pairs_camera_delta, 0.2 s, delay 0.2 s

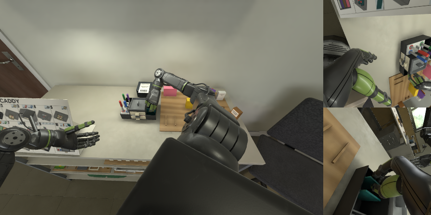R -67 10 742, -36 68 65, -8 67 -74, 1, tips 16 39 124, 24 55 125, 8 55 125, -10 43 56, -22 41 51. L -300 96 508, 83 -25 49, 28 -59 -76, 96, tips 15 12 123, 21 -106 124, 4 -106 125, -13 -107 122, -28 -104 102. Base. Head -58 47. Camera 620, 0 -68 -73

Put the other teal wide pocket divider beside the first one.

R: position x=-1 y=+1 z=+1 rotation rx=+0.0 ry=+0.0 rz=+0.1 grip=+8 thumb thumb_x=+0 thumb_y=-4 thumb_z=+0 index index_x=+0 index_y=+4 index_z=+0 middle middle_x=+1 middle_y=+4 middle_z=+0 ring ring_x=+0 ring_y=-1 ring_z=+3 little little_x=+0 little_y=-1 little_z=+2 | L: position x=+0 y=+0 z=+0 thumb thumb_x=+0 thumb_y=+0 thumb_z=+0 index index_x=+0 index_y=+0 index_z=+0 middle middle_x=+0 middle_y=+0 middle_z=+0 | base forward=+0 left=+0 turn_left=+0.0
